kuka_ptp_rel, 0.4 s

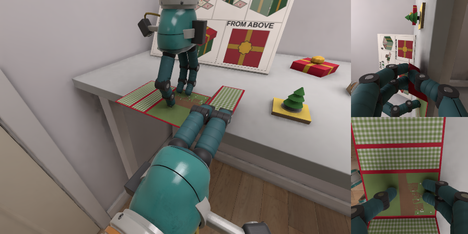R joints 118 27 -101 87 100 -65 103, 465 45 17, 1 0 -100, 93 -37 1, 40, tips 0 -29 145, 12 28 146, -12 28 146. L joints 0 14 -51 124 -80 -30 70, 354 -21 34, 93 -38 0, 0 0 -100, 0, tips 0 6 145, 12 -7 146, -12 -6 147. Torso joints 425. Base. Head 8 38. Camera 187 12 171, 78 11 -62, 14 -99 0

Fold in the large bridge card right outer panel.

R: PTP_REL {A1 0.05, A2 -0.03, A3 0.03, A4 -0.04, A5 0.00, A6 -0.03, A7 0.01}
R: GRIP(40.6)
L: PTP_REL {A1 0.42, A2 1.22, A3 0.66, A4 1.40, A5 2.37, A6 -0.23, A7 -1.32}
